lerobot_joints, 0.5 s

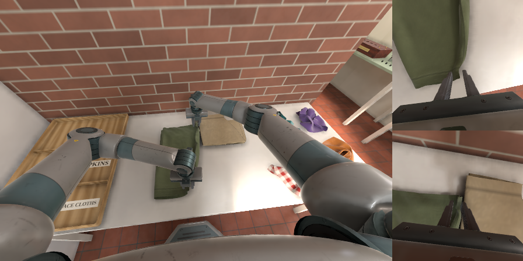R joints 66 10 -85 53 61 -68 47, 772 -83 844, 21 -1 -98, 0 -100 1, 27. L joints 63 16 -105 120 56 -85 103, 362 5 857, 0 0 -100, -10 -100 0, 32. Torso joints 848. Base. Head -7 51. Camera 131 -9 1568, 63 -7 -78, -11 -99 0
{"right_j1.pos": 65.7, "right_j2.pos": 10.4, "right_j3.pos": -84.9, "right_j4.pos": 53.2, "right_j5.pos": 60.8, "right_j6.pos": -68.1, "right_j7.pos": 47.1, "right_grip.pos": 21, "left_j1.pos": 62.7, "left_j2.pos": 16.4, "left_j3.pos": -104.7, "left_j4.pos": 119.9, "left_j5.pos": 56.1, "left_j6.pos": -85.0, "left_j7.pos": 102.8, "left_grip.pos": 25, "t1.pos": 848.1, "forward.pos": 0.0, "left.pos": 0.0, "turn_left.pos": 0.0, "pan.pos": -6.5, "tilt.pos": 50.6}

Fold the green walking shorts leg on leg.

{"right_j1.pos": 65.4, "right_j2.pos": 9.5, "right_j3.pos": -84.6, "right_j4.pos": 51.0, "right_j5.pos": 61.1, "right_j6.pos": -67.1, "right_j7.pos": 45.7, "right_grip.pos": 21, "left_j1.pos": 60.5, "left_j2.pos": 16.3, "left_j3.pos": -105.9, "left_j4.pos": 117.2, "left_j5.pos": 53.6, "left_j6.pos": -83.5, "left_j7.pos": 102.2, "left_grip.pos": 25, "t1.pos": 847.8, "forward.pos": 0.0, "left.pos": -0.1, "turn_left.pos": 0.0, "pan.pos": -6.5, "tilt.pos": 50.6}
